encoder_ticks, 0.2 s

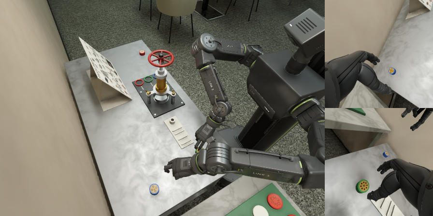R joints 112 9 -117 111 62 -55 91, 459 80 108, 0 -1 -100, 90 43 -1, 65, tips 12 1 105, 20 78 105, 5 78 106, -8 34 56, -17 32 50. L joints 123 39 -124 80 112 -47 9, 639 203 240, -1 0 -100, -91 42 0, 75, tips 13 4 104, 20 -83 105, 5 -83 105, -9 -34 55, -18 -33 50. Torso joints 593. Base. Camera 771 392 916, -19 -57 -80, -95 32 0
3326,2152,719,3312,2749,1425,3084,65,12,1,105,20,78,105,5,78,106,-8,34,56,-17,32,50,3450,2490,633,2955,3317,1512,2156,75,13,4,104,20,-83,105,5,-83,105,-9,-34,55,-18,-33,50,593,0,0,2048

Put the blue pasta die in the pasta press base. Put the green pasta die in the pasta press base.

3251,2138,707,3294,2664,1407,3118,66,12,0,105,20,78,105,5,78,106,-8,34,55,-17,32,50,3390,2435,617,2888,3229,1545,2310,74,12,4,104,20,-83,105,5,-83,105,-9,-34,55,-18,-33,50,594,0,0,2048
